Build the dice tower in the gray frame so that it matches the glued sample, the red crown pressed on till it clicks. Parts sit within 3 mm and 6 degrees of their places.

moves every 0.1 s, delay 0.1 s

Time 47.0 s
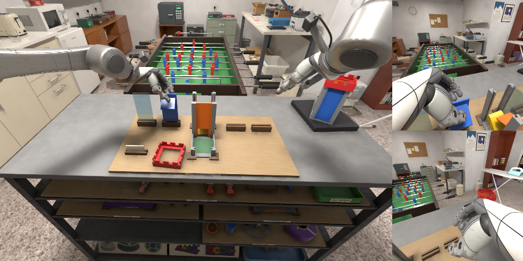C539 R560554371456582538568503573038t514524634i526578635m507578635r489543572e633506279 L472577399556583501498503400030t515472634i525426635m506427635r489457571e384524310

Lt501492500i500504500m500505501
Lt502489500i501507499m500508498
Lt502488499i500508499m500509497
Lt502487498i500508498m500509496
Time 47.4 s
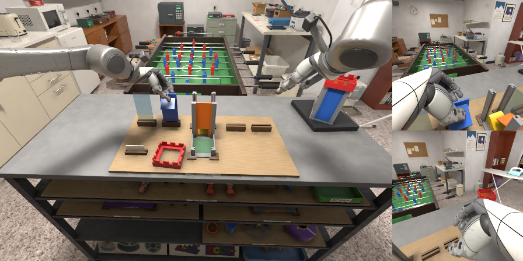C539 R560554371456582538568503573038t514524634i526578635m507578635r489543572e633506279 L472577399556583501498503400019t516466634i526430635m506431635r489457571e384524310

Lt502487497i499507498m500507497
Li499507498m500507498
Lt502489497i499506499m499507498
Lt503485495m499507497
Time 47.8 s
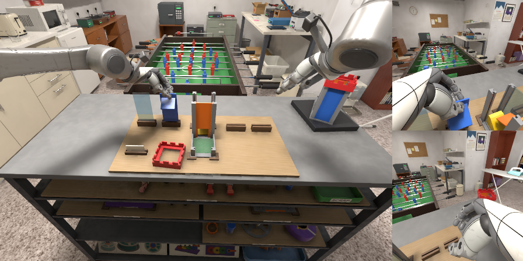C539 R560554371456582538568503573038t514524634i526578635m507578635r489543572e633506279 L472577399556583501498503400000t518455633i525439633m507439632r489457571e384524310

Lt503484495i498507498m499508496
Lt504481492i498509496m500509495
Lt504479490
Lt505478490
hold
L500498499
L500491499
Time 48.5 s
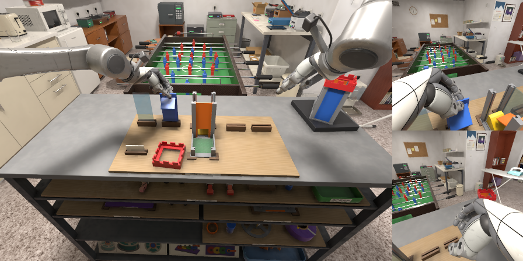C539 R560554371456582538568503573038t514524634i526578635m507578635r489543572e633506279 L472577399556583501498503400000t518454633i525439633m506439632r489457571e384524310

L500482498
L501470496
L503460494500501500500
L508454488e503480495
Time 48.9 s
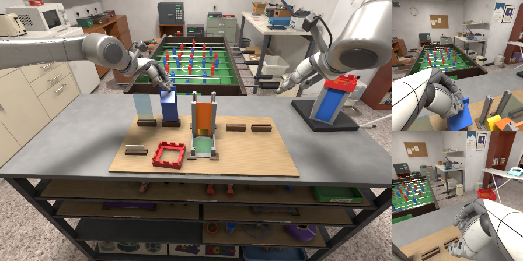C539 R560554371456582538568503573038t514524634i526578635m507578635r489543572e633506279 L472568399556583501498503400000t518454633i525438634m506439632r489457571e384521309

L513454481500502499500e504476494
L519456478500502499500
L524459478500502499500
L532463482500502500500
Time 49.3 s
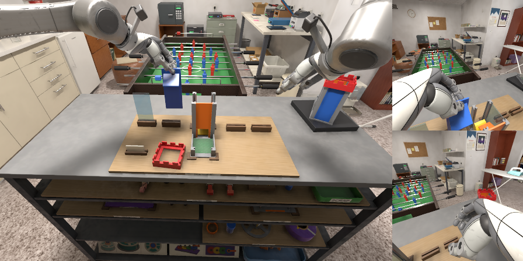C539 R560554371456582538568503573038t514524634i526578635m507578635r489543572e633506280 L479549392557582500496503400000t518454633i525438634m506439632r489457571e385511306

L537466490500502500500
L540471503500502499500
L540477513500502499500
L534487520500502500500
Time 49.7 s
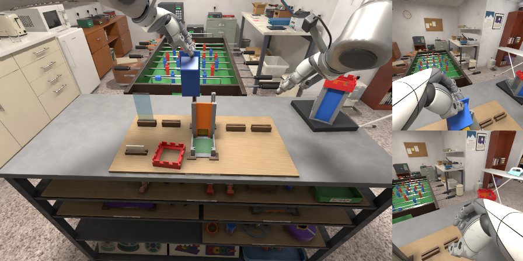C538 R560554371456582538568503573038t514524634i526578635m507578635r489543572e632506280 L495536390557582498493503400000t518454633i525438634m506439632r489457571e394503309

L525495521
L513503515
L505506507501500499500
L500504501
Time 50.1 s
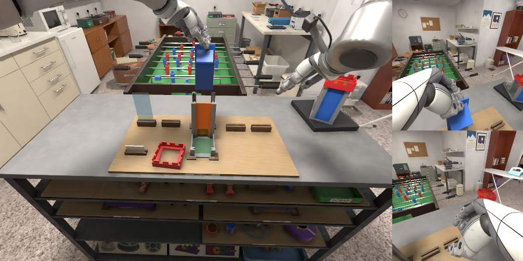C539 R560555371456582538568503573038t514524634i526578635m507578635r489543572e632506279 L504535398557582497491502400000t518454633i525438634m506439632r489457571e407505316

L498501499
hold
hold
L499501499499499500500
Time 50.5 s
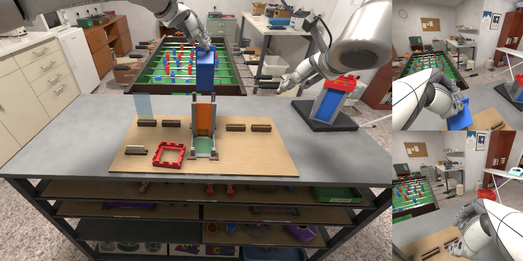C539 R560554371456582538568503573038t514524634i526578635m507578635r489543572e633506279 L504536398558582497491503400000t518454633i525438634m506439632r489457571e407506317

L499503499498499501500e505499501
L499503499499499501500
L499503499
L498504498
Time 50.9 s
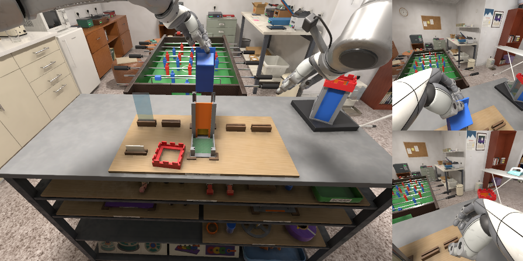C539 R560554371456582538568503573038t514524634i526578635m507578635r489543572e632506279 L504537398557582497492501400000t518454633i525438634m506439632r489457571e408505316

L498505499
L498503499
hold
hold
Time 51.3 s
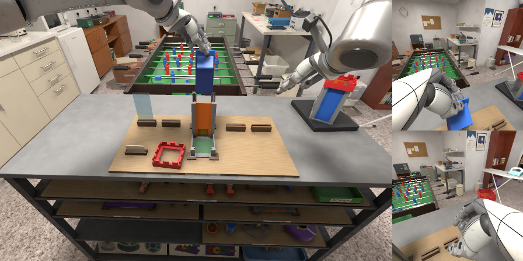C539 R560554371456582538568503573038t514524634i526578635m507578635r489543572e632506279 L504539398557582497492501400000t518454633i525438634m506439632r489457571e408506317

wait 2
L499510499
L500522499
L499535499
L499543498
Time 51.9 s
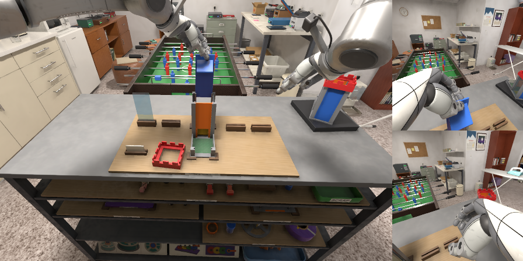C539 R560554371456582538568503573038t514524634i526578635m507578635r489543572e632506280 L504544399557582497492501400000t518454633i525438634m506439632r489457571e407507317

L498547498
L499547498
L499541498e501519507
L499534498e502516506
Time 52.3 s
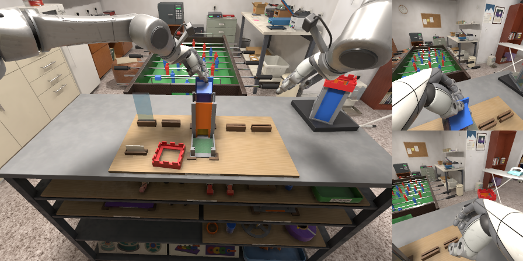C539 R560554371456582538568503573038t514524634i526578635m507578635r489543572e633506279 L504564398557582497492501400000t518454633i525438634m506439632r489457571e405515320

L499524498e503512505
L500514498e503509504
L499505499e503506503
L499501498e502505502
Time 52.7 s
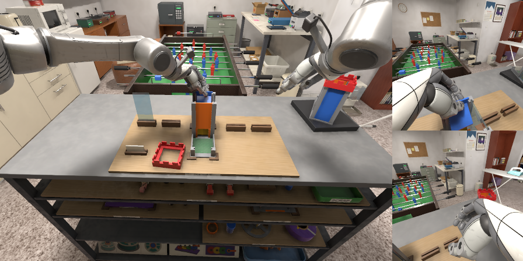C539 R560554371456582538568503573038t514524634i526578635m507578635r489543572e632506279 L504575398557582497492501400000t518454633i525438634m506439632r489457571e406519321

Le502504502
hold
L499499499t501497499i499506498m500506498
Lt500499499i500502499m500502499
L499500499t500499500i500499500m500499500
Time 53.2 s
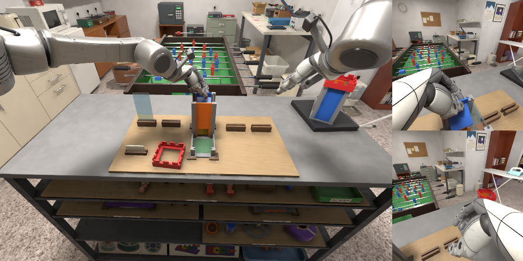C539 R560554371456582538568503573038t514524634i526578635m507578635r489543572e632506279 L504575398557582497492502400000t518455634i525439634m507440632r489457571e406520321

Lt500499499
Li500499500m500499500
Lt500500499i500499500m500499500
Lt500502500i500497500m500497500
Lt498510500i500491500m500491501
L499498498t497517500i500488501m500488502
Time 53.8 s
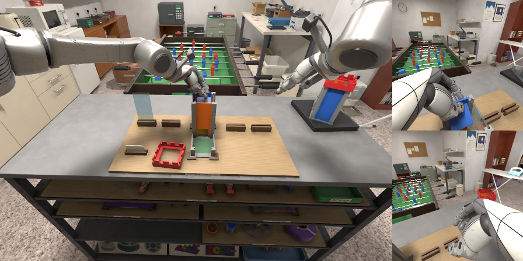C539 R560554371456582538568503573038t514524634i526578635m507578635r489543572e632506279 L504576398557582497492501400004t517456633i525436634m507437632r489457571e406520321

Lt498513501
L499496499i500497501m500496502
L500490499
L499482498i500502501m500501501
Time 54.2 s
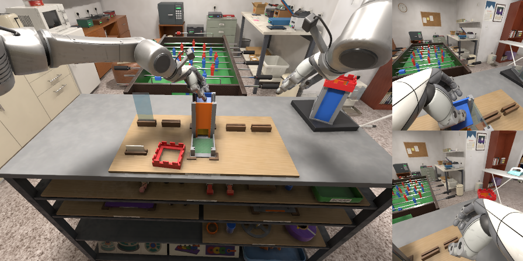C539 R560554371456582538568503573038t514524634i526578635m507578635r489543572e632506279 L504575398557582497492501400031t515472634i525424635m507425634r489457571e406520321

L494478498
L487478499
L472482500500499500500e483498492
L458487501e474501488
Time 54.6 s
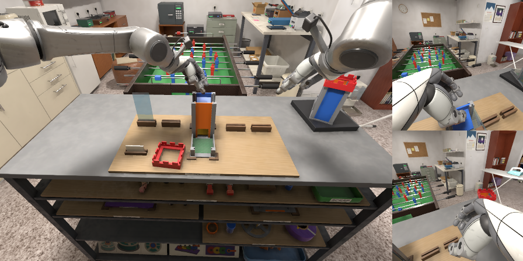C539 R560554371456582538568503573038t514524634i526578635m507578635r489543572e632506279 L502567398557582497492502400030t515472634i525426636m507426635r489457571e403517319

L449491502500499500500
L446495502499499500500
L446498502499498501500
L446500502
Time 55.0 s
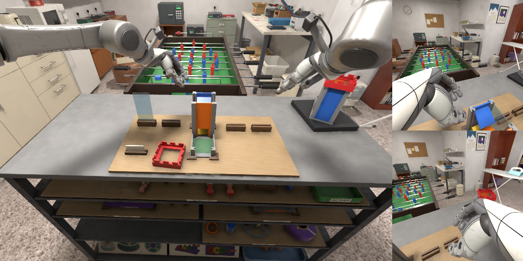C539 R560554371456582538568503573038t514524634i526578635m507578635r489543572e633506279 L482563399557582498494501400030t515472634i525426636m507426635r489457571e390518313

L447501502500499500500
L447504502500498500500e476512485
L451506502
L459508501499499501500
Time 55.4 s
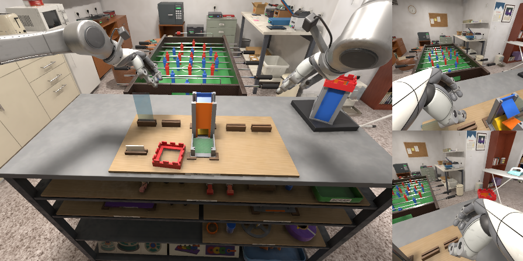C539 R560554371456582538568503573038t514524634i526578635m507578635r489543572e633506279 L459564400556583499497501400030t515472634i525426636m507426635r489457571e378523305

L474511501
L488511500
L497507499
hold
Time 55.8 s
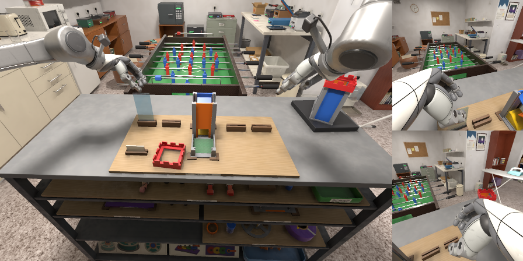C539 R560555371456582538568503573038t514524634i526578635m507578635r489543572e633506280 L447569401555583499498500400030t515472634i525426636m507426635r489457571e373527302

hold
hold
L500508499
L500516499
